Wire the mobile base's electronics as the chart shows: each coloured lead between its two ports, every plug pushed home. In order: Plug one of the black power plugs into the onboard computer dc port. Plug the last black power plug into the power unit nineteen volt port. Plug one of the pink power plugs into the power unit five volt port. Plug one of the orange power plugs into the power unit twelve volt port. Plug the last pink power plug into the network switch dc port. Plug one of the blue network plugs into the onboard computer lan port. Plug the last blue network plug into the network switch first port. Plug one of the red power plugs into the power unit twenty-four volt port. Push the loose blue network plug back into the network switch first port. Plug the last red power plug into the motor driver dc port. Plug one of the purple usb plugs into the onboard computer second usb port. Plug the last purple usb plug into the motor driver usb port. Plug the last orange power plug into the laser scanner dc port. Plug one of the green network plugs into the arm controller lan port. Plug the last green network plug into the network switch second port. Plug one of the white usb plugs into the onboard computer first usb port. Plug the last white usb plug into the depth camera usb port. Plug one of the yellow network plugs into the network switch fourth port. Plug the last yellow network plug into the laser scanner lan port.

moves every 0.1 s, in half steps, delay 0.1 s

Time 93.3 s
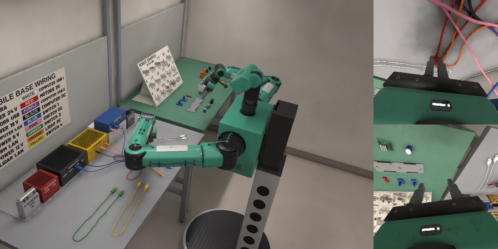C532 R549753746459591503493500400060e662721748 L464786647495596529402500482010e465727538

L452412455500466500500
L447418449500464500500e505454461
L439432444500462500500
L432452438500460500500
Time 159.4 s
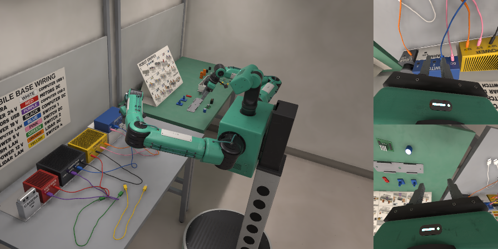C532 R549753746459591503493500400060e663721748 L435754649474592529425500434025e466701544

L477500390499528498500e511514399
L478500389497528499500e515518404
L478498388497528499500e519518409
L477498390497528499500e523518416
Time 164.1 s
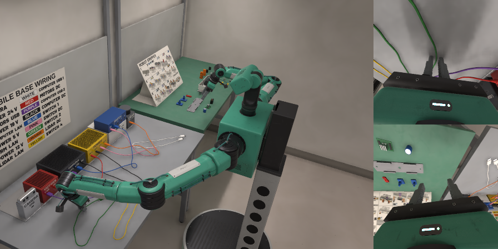C532 R549753746459591503493500400060e662721748 L407793519516595525415500552003e487725482

L502498499
hold
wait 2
L500490489
L496482476500498500500
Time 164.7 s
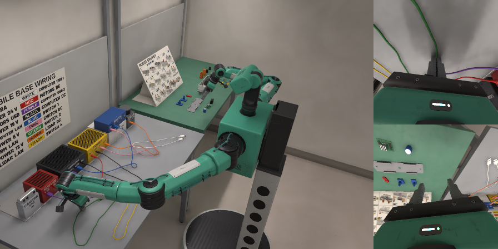C532 R549753746459591503493500400060e662721748 L407793519516595525415500552002e487725482

L490484452500496500500e500490500
L486492432500494500500
L484496422501492502500
L484498422498492501500
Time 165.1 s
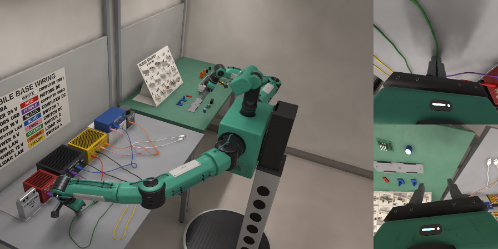C532 R549753746459591503493500400060e662722748 L404790508515595526413500549002e487724482

L484498422498494501500
L483498425500494500500
L484498427500494500500
L488498436498494501514
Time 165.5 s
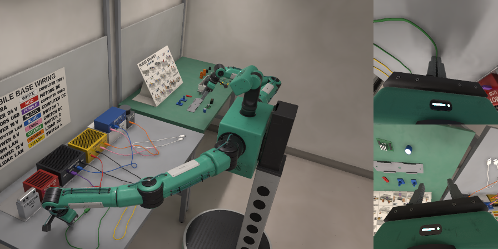C532 R549753746459591503493500400060e662722748 L400790492514595527411500545002e485725484

L494498461498498501508
L497496484498500501509
L500496496
L501490497
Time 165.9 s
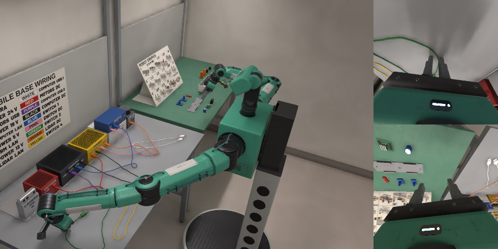C532 R549753746459591503493500400060e662722748 L398790485513595527410500543015e482727488

L502472495e493484505
L501452497500498500516
L511448519
L523458549500496500500
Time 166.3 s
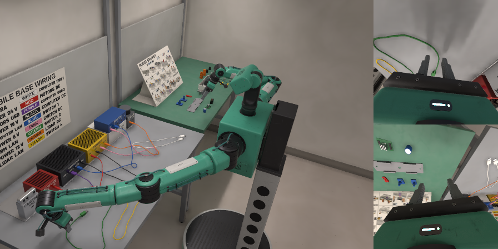C532 R549753746459591503493500400060e662721748 L398784484513596526410500543031e482724488

L535474576500494500500
L540490587
L536500574502496499500e526494469
L525502552502496499505
